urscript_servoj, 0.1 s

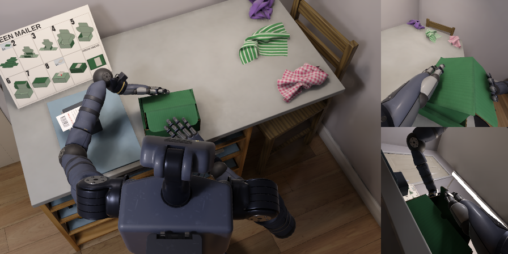R joints 4 24 -45 97 13 32 -23, 474 17 863, 86 49 -14, -13 47 87, 31, tips 56 104 74, 27 146 94, 5 154 102, -18 144 98, -40 123 85. L joints 45 28 -30 74 91 -89 4, 536 120 906, -61 -47 -63, -72 66 20, 32, tips 55 -104 74, 27 -143 96, 2 -158 96, -18 -145 97, -40 -123 85. Torso joints 670. Base. Camera -381 -42 2307, 52 1 -86, 2 -100 0
servoj([0.0641, 0.4203, -0.7839, 1.6944, 0.2216, 0.5580, -0.4049]) # right
rq_move(172) # right
set_thumb([0.056, 0.104, 0.074]) # right
set_index([0.027, 0.146, 0.094]) # right
set_middle([0.005, 0.154, 0.102]) # right
set_ring([-0.018, 0.144, 0.098]) # right
set_little([-0.040, 0.123, 0.085]) # right
servoj([0.7845, 0.4847, -0.5173, 1.2920, 1.5800, -1.5564, 0.0649]) # left
rq_move(171) # left
set_thumb([0.055, -0.104, 0.074]) # left
set_index([0.027, -0.143, 0.096]) # left
set_middle([0.002, -0.158, 0.096]) # left
set_ring([-0.018, -0.145, 0.097]) # left
set_little([-0.040, -0.123, 0.085]) # left
set_torso([0.670])
set_base([0.000, 0.000, 0.0000])

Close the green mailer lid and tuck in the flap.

servoj([0.0756, 0.4114, -0.7829, 1.6759, 0.2250, 0.5492, -0.3997]) # right
rq_move(176) # right
set_index([0.026, 0.143, 0.098]) # right
set_middle([0.004, 0.153, 0.102]) # right
servoj([0.7847, 0.4833, -0.5200, 1.2911, 1.5842, -1.5654, 0.0606]) # left
rq_move(178) # left
set_middle([0.006, -0.152, 0.104]) # left
set_ring([-0.017, -0.145, 0.098]) # left
set_little([-0.039, -0.123, 0.085]) # left
set_base([0.000, 0.000, -0.0001])
